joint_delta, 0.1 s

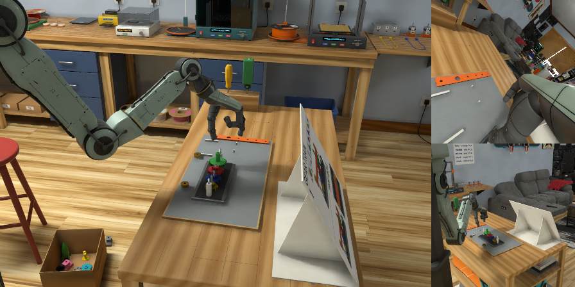R joints -2 22 101 -18 -88 10, 694 -28 112, -2 -14 -99, 96 -27 2, 49, tips 19 9 149, 19 101 149, 8 52 89, -13 48 79. Torso joints 671. Base. Camera -8 -1076 740, 47 75 -47, 85 -52 1

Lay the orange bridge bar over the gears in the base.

R516516471572531429486t502511485i502491485m500501499r500500500 B500500500
